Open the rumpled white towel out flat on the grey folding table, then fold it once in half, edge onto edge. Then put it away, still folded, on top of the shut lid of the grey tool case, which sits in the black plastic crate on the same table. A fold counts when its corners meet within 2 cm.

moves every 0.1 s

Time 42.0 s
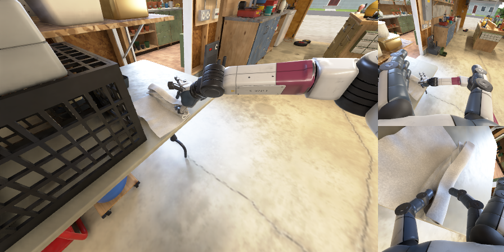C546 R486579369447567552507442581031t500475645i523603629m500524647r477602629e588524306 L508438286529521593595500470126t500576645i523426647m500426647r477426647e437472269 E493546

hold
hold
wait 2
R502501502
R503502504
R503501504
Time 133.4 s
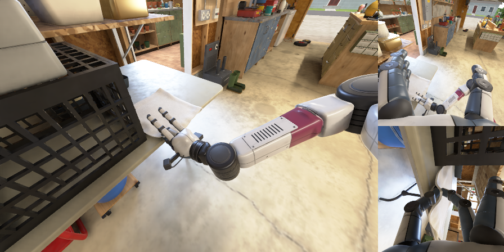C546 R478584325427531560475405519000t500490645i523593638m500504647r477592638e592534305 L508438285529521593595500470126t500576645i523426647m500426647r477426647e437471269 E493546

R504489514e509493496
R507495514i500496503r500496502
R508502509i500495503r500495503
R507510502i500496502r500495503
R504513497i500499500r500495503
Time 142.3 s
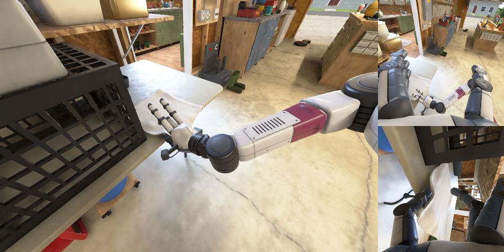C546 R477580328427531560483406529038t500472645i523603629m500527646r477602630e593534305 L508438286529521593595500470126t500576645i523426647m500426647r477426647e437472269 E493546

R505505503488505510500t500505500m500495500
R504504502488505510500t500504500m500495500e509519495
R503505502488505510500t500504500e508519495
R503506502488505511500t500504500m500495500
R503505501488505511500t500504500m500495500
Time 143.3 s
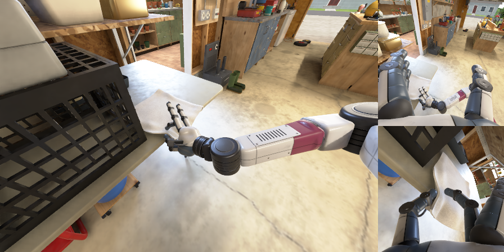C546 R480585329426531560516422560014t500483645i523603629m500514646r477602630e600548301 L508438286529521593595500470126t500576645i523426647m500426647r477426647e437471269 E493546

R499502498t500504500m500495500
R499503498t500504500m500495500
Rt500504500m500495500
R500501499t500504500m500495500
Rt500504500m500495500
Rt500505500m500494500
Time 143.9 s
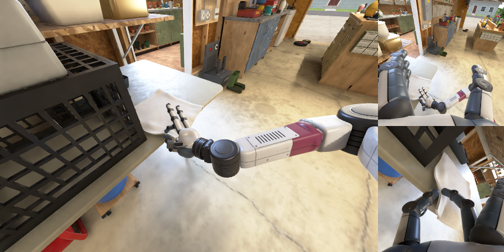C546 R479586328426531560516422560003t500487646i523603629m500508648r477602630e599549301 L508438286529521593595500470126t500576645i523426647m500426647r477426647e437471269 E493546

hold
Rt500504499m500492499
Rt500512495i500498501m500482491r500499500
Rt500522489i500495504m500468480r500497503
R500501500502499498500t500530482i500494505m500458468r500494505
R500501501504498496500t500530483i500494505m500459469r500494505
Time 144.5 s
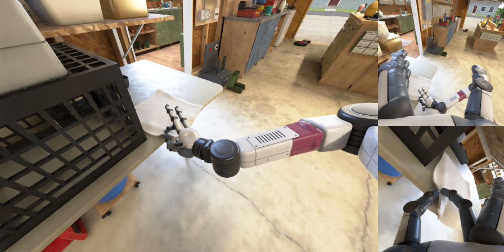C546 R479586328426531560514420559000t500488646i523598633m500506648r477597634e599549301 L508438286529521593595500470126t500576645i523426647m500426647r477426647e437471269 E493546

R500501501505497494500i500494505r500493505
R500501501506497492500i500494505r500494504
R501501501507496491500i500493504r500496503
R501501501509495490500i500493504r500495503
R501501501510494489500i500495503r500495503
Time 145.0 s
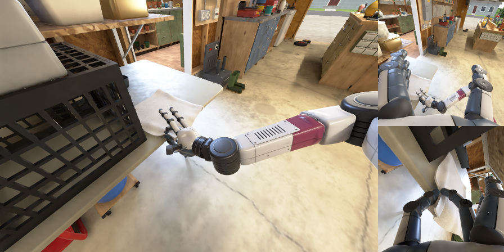C546 R480587328427534559499413549000t500488645i523589640m500506648r477590639e598543302 L508438286529521593595500470126t500576645i523426647m500426647r477426647e437471269 E493546

R501501501510494488500i500493504r500498501
R501501501510494488500i500493504r500497501
R500501501510494488500r500497502e494485503
R500501501509495489500i500496502r500496502
R501501501507496490500i500497501r500496502
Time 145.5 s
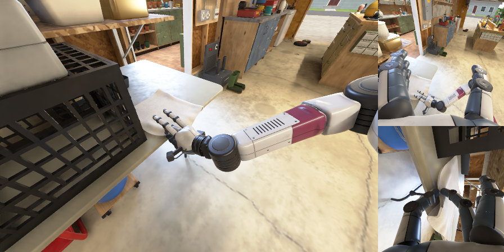C546 R480587329428539558474408529000t500489645i523581644m500506648r477583643e595535304 L508438286529521593595500470126t500576645i523426647m500426647r477426647e437472269 E493546

R501501501506497492500r500498501
R500501500505497494500i500498501r500498501
R500501500504497495500m500459470r500498501
R500500501503498497500
hold
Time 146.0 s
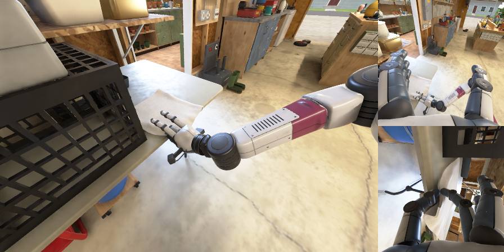C546 R480588329429540558464409520000t500489645i523578645m500506648r477580645e593530305 L508438286529521593595500470126t500576645i523426647m500426647r477426647e437472269 E493546

hold
Rr500499500
hold
Rr500499500
Rr500499500
hold
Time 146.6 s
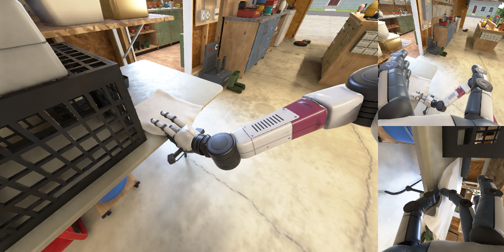C546 R480588329429540558465409520000t500489645i523578645m500506648r477578645e592530305 L508438286529521593595500470126t500576645i523426647m500426647r477426647e437472269 E493546

hold
hold
hold
hold
hold
hold
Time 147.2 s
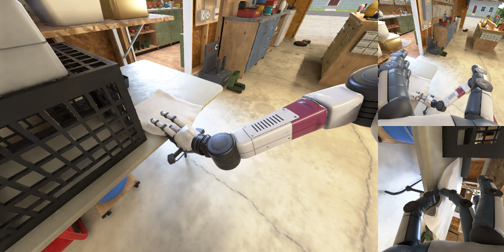C546 R480588329429540558465409520000t500489645i523578645m500506648r477578645e592530305 L508438286529521593595500470126t500576645i523426647m500426647r477426647e437472269 E493546

hold
Rm500476486
Rm500506500
Rm500507500
Rm500507499
Rm500507499
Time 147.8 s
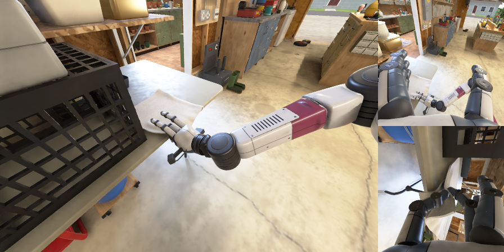C546 R480588329429540558465409520000t500509636i523578645m500522650r477578645e592530305 L508438286529521593595500470126t500576645i523426647m500426647r477426647e437472269 E493546

Rm500505498
Rm500502498
Rm500498498
Rt500502498m500497498
hold
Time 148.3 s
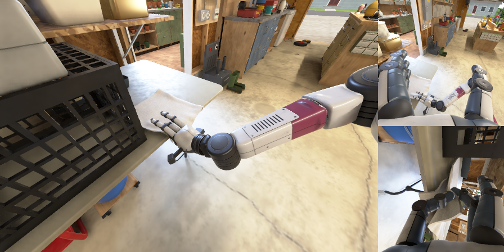C546 R480588329429540558465409520000t500516631i523578645m500528648r477578645e592530305 L508438286529521593595500470126t500576645i523426647m500426647r477426647e437472269 E493546

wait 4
Ri500498500
hold
Ri500486505
Ri500484505
Ri500483505
Ri500483504
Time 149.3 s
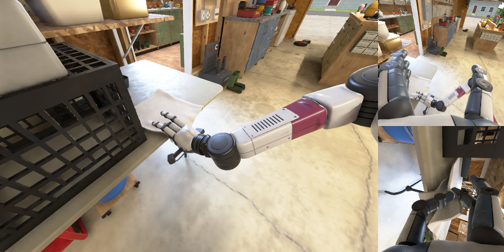C546 R480588329429540558465409520000t500516630i523562650m500528647r477578645e592530305 L508438286529521593595500470126t500576645i523426647m500426647r477426647e437472269 E493546

Ri500483503
Ri500483502
Ri500483501
Ri500483500
Ri500483499
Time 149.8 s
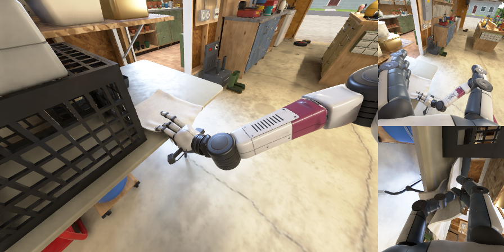C546 R480588329429540558465409520000t500516630i523540653m500528647r477578645e592530305 L508438286529521593595500470126t500576645i523426647m500426647r477426647e437472269 E493546

Ri500483498
Rt500485509i500484497m500491499
Rt500476514i500484496m500490499
Rt500476514i500484496
Ri500488496
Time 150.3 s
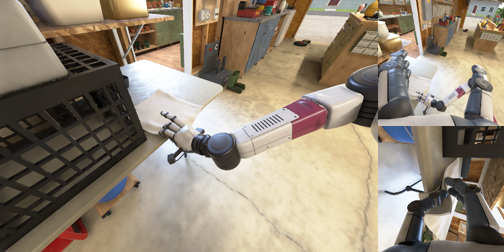C546 R480588329429540558465409520004t500499641i523513649m500521647r477578645e592530305 L508438286529521593595500470126t500576645i523426647m500426647r477426647e437472269 E493546

Ri500491496m500497500
Ri500495496
Ri500496497
Ri500496496
hold
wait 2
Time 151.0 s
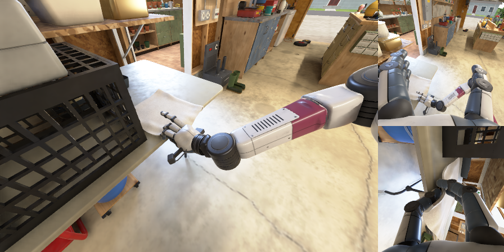C546 R480588329429540558465409520009t500492644i523501642m500518647r477578645e592530305 L508438286529521593595500470126t500576645i523426647m500426647r477426647e437472269 E493546

R500501501498500497500
R501501501495501495500
R501501502492501493500
R502502503491501492500
R502502505490502491500
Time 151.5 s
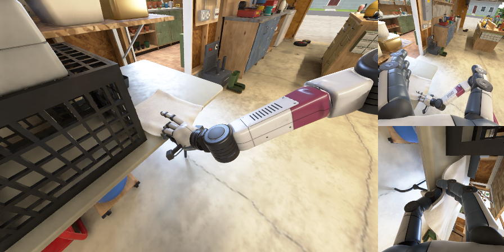C546 R481589330434552554457415529008t500492644i523501641m500518647r477578645e589521306 L508438286529521593595500470126t500576645i523426647m500426647r477426647e437472269 E493546

R502503505489502490500
R501502505490502491500
R501502504491501493500e484475497
R501501503494501494500e488480497
R500501502496501496500
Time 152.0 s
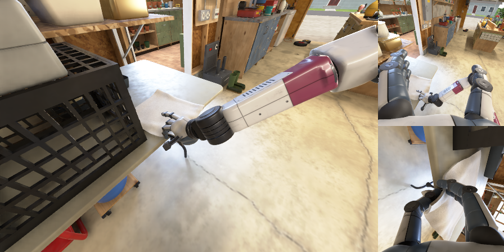C546 R482590332444569546447428543009t500492644i523501641m500518647r477578645e581506304 L508438286529521593595500470126t500576645i523426647m500426647r477426647e437472269 E493546

hold
R500501501499500499500
hold
hold
hold
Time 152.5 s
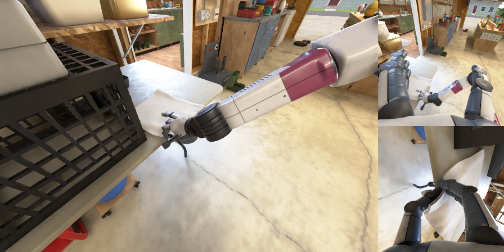C546 R482590332446571545445429545009t500491645i523501641m500518647r477578645e579504304 L508439286529521593595500470126t500576645i523426647m500426647r477426647e437472269 E493546

Rt500488500
Rt500485501
Rt500475505
Rt500475503
Rt500475502
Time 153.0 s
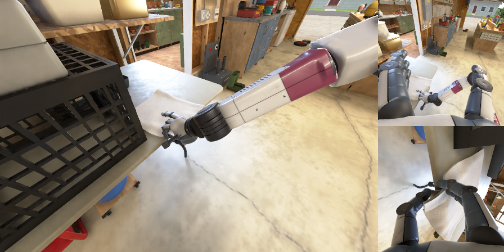C546 R482590332446571545445429545030t500470648i523501641m500518647r477578645e579504304 L508439286529521593595500470126t500576645i523426647m500426647r477426647e437472269 E493546

Rt500475499
Rt500475497
Rt500479497
hold
hold
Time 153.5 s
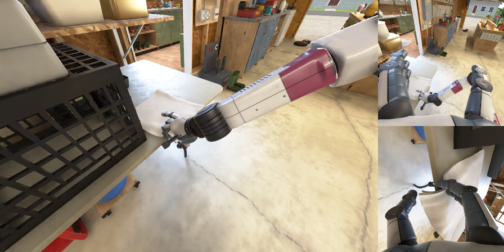C546 R482590332446571545445429545061t500440646i523501641m500518647r477578645e579504304 L508439286529521593595500470126t500576645i523426647m500426647r477426647e437472269 E493546

hold
hold
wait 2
R500501500502500502500
R501501500504500505500
R502502499506500507500
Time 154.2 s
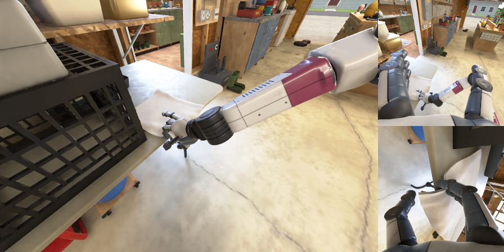C546 R482590332443567548449425542064t500436645i523501641m500518647r477578645e582507304 L508439286529521593595500470126t500576645i523426647m500426647r477426647e437472269 E493546

R501503499507500509500
R501503500509500511500
R502503500511500513500
R503504500512500514500
R502504499512500515500
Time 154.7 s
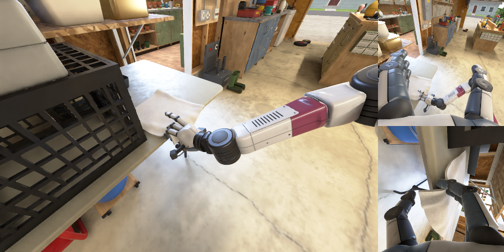C546 R483591332431543557466410528064t500436645i523501641m500518647r477578645e593529305 L508439286529521593595500470126t500576645i523426647m500426647r477426647e437472269 E493546

R502504499512500515500
R502504499512500514500
R502504500511500513500e513546487
R501504500510500512500
R501504500509500510500
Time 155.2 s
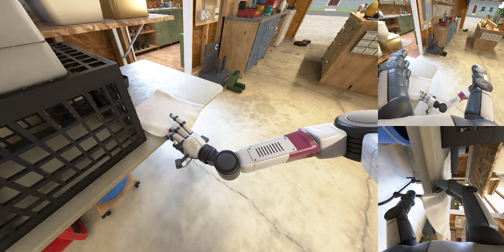C546 R483592332424515563489401510064t500436645i523501641m500518647r477578645e601552299 L508438285529521593595500470126t500576645i523426647m500426647r477426647e437471269 E493546

R501503499507499509500
R500502499505499506500
R500502499504500504500
hold
hold
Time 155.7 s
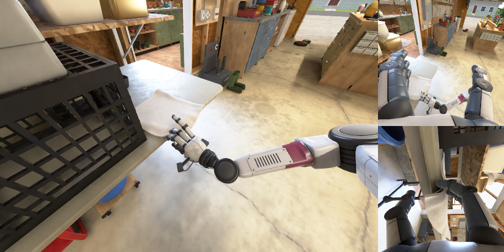C546 R484593332423504564497400502064t500436645i523501641m500518647r477578645e602560296 L508438285529521593595500470126t500576645i523426647m500426647r477426647e437471269 E493546

hold
hold
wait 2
R501499501
R501499502
R501499503
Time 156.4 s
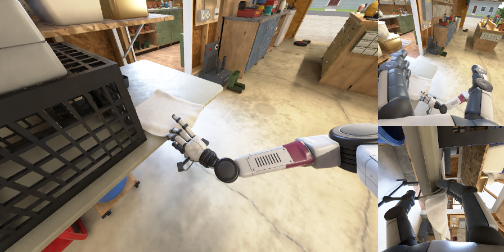C546 R484593332423504564497400502064t500436645i523501641m500518647r477578645e602560296 L508438285529521593595500470126t500576645i523426647m500426647r477426647e437471269 E493546

R502499503
R502498502
R502498502
hold
hold
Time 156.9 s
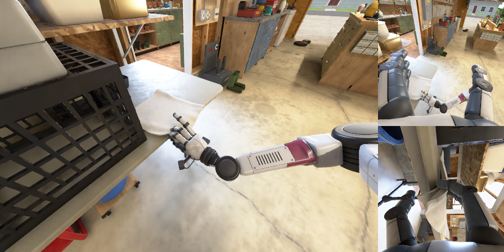C546 R485592333423504564497400502064t500436645i523501641m500518647r477578645e603559296 L508438285529521593595500470126t500576645i523426647m500426647r477426647e437471269 E493546

hold
hold
hold
Rt500516501m500492500
Rt500529502
Rt500529501
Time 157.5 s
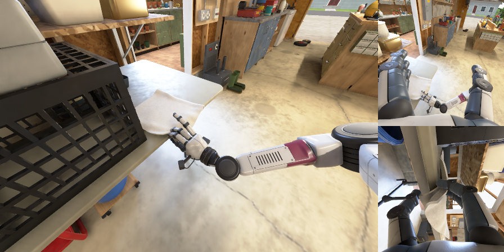C546 R485592333423504564497400502042t500453647i523501641m500512647r477578645e603559296 L508438285529521593595500470126t500576645i523426647m500426647r477426647e437471269 E493546

Rt500528499
Rt500520498
hold
Rt500513497
Rt500515496
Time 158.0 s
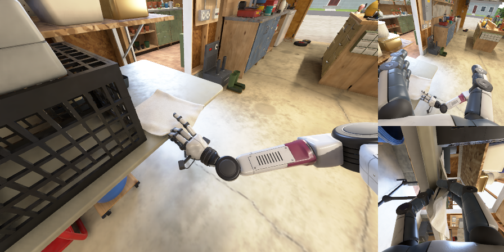C546 R485592333423504564497400503018t500476645i523501641m500511647r477578645e603559296 L508438285529521593595500470126t500576645i523426647m500426647r477426647e437471269 E493546

Rt500515495
hold
Rt500514495
Rt500513495
Rt500512495
R501498499
R502498498t500511495
hold
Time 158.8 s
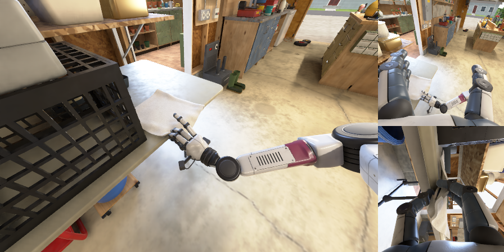C546 R485592333423504564497400503017t500477645i523501641m500511647r477578645e603559295 L508438285529521593595500470126t500576645i523426647m500426647r477426647e437471268 E493546

hold
hold
Rt500511500m500495498
Rt500515498
R501501500
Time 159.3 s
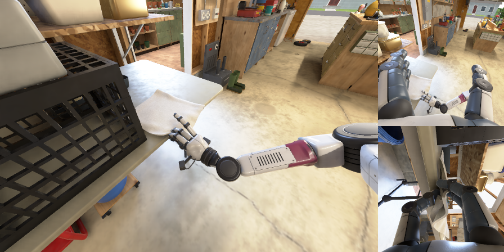C546 R485592333423504564497400502003t500491642i523501641m500512647r477578645e603559295 L508438286529521593595500470126t500576645i523426647m500426647r477426647e437471269 E493546

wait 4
Rm500492498
hold
hold
Rt500516490i500512504m500486494
Ri500513505m500485494
Ri500515506
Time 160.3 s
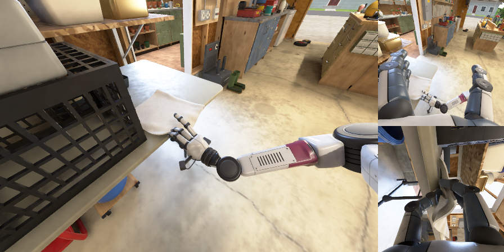C546 R485592333423504564497400502002t500495642i523506643m500514648r477578645e604559295 L508438286529521593595500470126t500576645i523426647m500426647r477426647e437471269 E493546

Ri500515504
Ri500516504m500485494
Ri500516503
Ri500516502
Ri500516501
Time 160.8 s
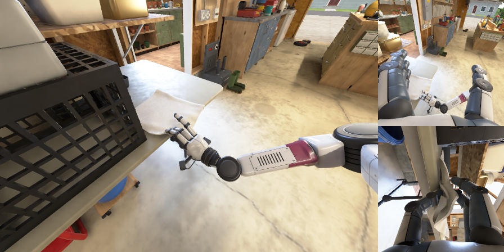C546 R485592333423504564497400502001t500496641i523529650m500515648r477578645e604559295 L508438286529521593595500470126t500576645i523426647m500426647r477426647e437471269 E493546

Ri500517500
Ri500517499m500485494
Ri500517499
Ri500517498
Ri500517497
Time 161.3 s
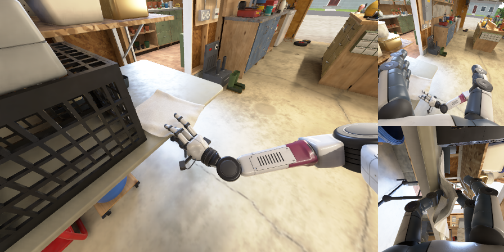C546 R485592333423504564497400502001t500497641i523554650m500515647r477578645e604559295 L508438286529521593595500470126t500576645i523426647m500426647r477426647e437471269 E493546

Ri500514497 Li500495498r500495498
Ri500511497 Li500487494r500487494
Ri500509498 Li500477487r500477487
Ri500507498
Ri500506498 Li500484489r500484489
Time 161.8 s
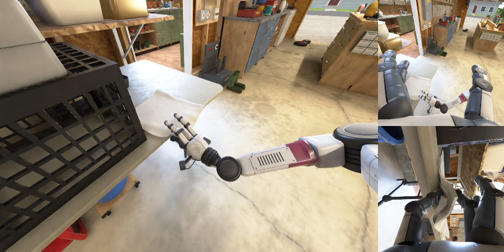C546 R485592333423504564497400502001t500497641i523574646m500515647r477578645e604559295 L508438285529521593595500470126t500576645i523406637m500426647r477406636e437471269 E493546

Ri500505498 Li500491493r500491493
hold
hold
R499494502497500499500
R498487503494500497500
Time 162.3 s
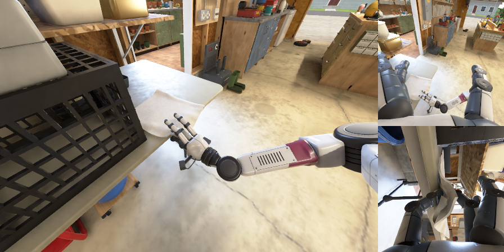C546 R485592333423504564497400503001t500497641i523579644m500515647r477578645e604558296 L508438286529521593595500470126t500576645i523398629m500426647r477398629e437471269 E493546

R497480504492501496500
R497476505490501494500
R496474506489500493500
R495472506488500494500e495455508
R494469507486502495500e491452507
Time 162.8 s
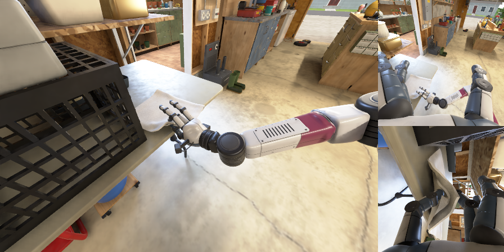C546 R483579336425524562487403522001t500497641i523579644m500515647r477578645e602538301 L508438286529521593595500470126t500576645i523397629m500426647r477397629e437471269 E493546

R494467508484503496500
R493465508483503497500
R493463509482504497500
R492463509481504497500
R492463509482504497500e481441488
